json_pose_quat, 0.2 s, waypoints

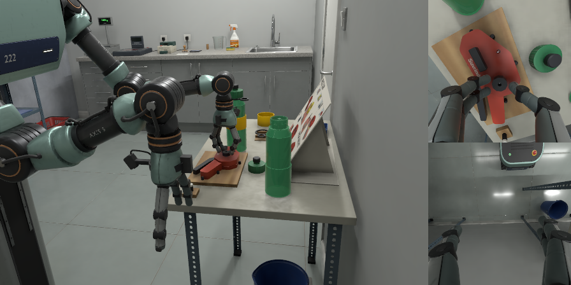R 544 -237 163, 0 0 -100, 0 100 0, 126, tips 0 -75 146, 12 74 147, -12 74 147. L 546 340 74, -1 0 -100, 88 -48 0, 30, tips 0 24 146, 12 -23 146, -12 -23 146. Base. Camera 755 -786 536, -20 91 -36, 98 20 -5
{"right": {"position": [0.544, -0.237, 0.163], "rotation": [0.001, 0.000, -1.000, 0.001], "gripper": 0.126, "thumb": [0.000, -0.075, 0.146], "index": [0.012, 0.074, 0.147], "middle": [-0.012, 0.074, 0.147]}, "left": {"position": [0.546, 0.340, 0.074], "rotation": [0.001, -0.860, -0.511, 0.002], "gripper": 0.030, "thumb": [0.000, 0.024, 0.146], "index": [0.012, -0.023, 0.146], "middle": [-0.012, -0.023, 0.146]}, "base": [0.000, 0.000, 0.000]}

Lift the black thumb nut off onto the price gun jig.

{"left": {"position": [0.546, 0.341, 0.072], "rotation": [0.002, -0.944, -0.329, 0.003]}}
